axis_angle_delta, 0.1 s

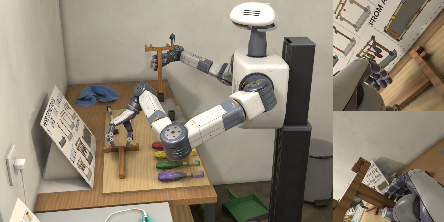R 457 -482 238, -11 99 -1, 99 11 -7, 15, tips 13 36 125, 22 65 127, 4 67 128, -12 72 122, -28 73 109. L 586 139 76, -5 34 -94, -99 -15 0, 42, tips 15 -18 124, 21 -75 125, 4 -75 125, -12 -76 122, -27 -77 110. Base. Camera 336 1700 827, 4 -93 -37, -100 -4 -2

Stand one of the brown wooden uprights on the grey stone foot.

right position: 0.0 0.0 -0.5; rotation: -0.47 0.88 -0.03 0.7; gripper: 0.0; thumb: 0.2 1.4 -0.5; index: -0.1 -0.9 -0.2; middle: 0.0 -0.6 -0.2; little: 0.0 0.0 0.0
left gripper: 4.1; thumb: 0.0 0.0 -0.1; index: 0.0 0.0 0.0; middle: 0.0 0.0 0.0; little: 0.0 0.0 0.0
base: 0.0 0.0 0.0
